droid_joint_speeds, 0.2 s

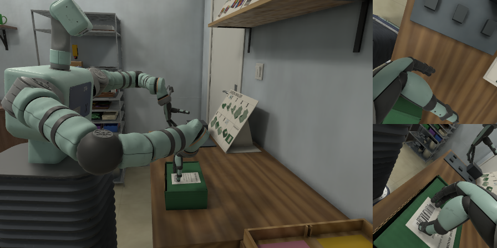R joints 67 52 -62 93 132 -79 -32, 462 -108 882, -11 0 -99, -18 98 2, 44, tips 13 11 105, 18 68 106, 3 67 106. L joints 58 80 -49 135 89 -89 -93, 472 242 972, 89 -16 -42, 42 -7 91, 81, tips 13 11 103, 17 -87 105, 4 -90 105. Torso joints 230. Camera 490 -895 1276, 0 96 -27, 100 1 2

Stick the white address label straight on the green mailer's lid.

[-0.07, 0.00, 0.00, 0.03, -0.06, 0.04, -0.02, 0.45, 0.000, 0.000, 0.000, 0.000, 0.000, 0.000, 0.000, 0.006, 0.000, 0.00, -0.01, 0.00, -0.02, 0.00, 0.00, -0.01, 0.00, 0.000, 0.000, 0.000, 0.000, 0.000, 0.000, 0.000, 0.000, 0.000, 0.000]
